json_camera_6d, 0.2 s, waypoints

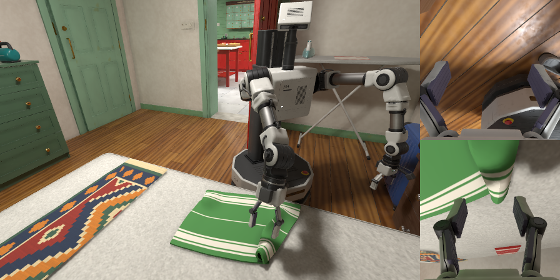R 160 260 640, -18 98 10, 77 20 -60, 60. L 856 231 1083, 3 89 45, -94 18 -28, 96. Camera 1122, -3 -89 -45
{"right": {"position": [0.160, 0.260, 0.640], "rotation": [0.611, 0.033, 0.791, 0.772, 0.198, -0.604], "gripper": 0.060}, "left": {"position": [0.856, 0.231, 1.083], "rotation": [0.333, 0.414, -0.847, -0.942, 0.176, -0.285], "gripper": 0.096}}

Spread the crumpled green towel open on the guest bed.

{"right": {"position": [0.160, 0.279, 0.635], "rotation": [0.611, 0.034, 0.791, 0.772, 0.198, -0.604], "gripper": 0.057}, "left": {"position": [0.855, 0.231, 1.083], "rotation": [0.333, 0.412, -0.848, -0.942, 0.175, -0.285], "gripper": 0.096}}
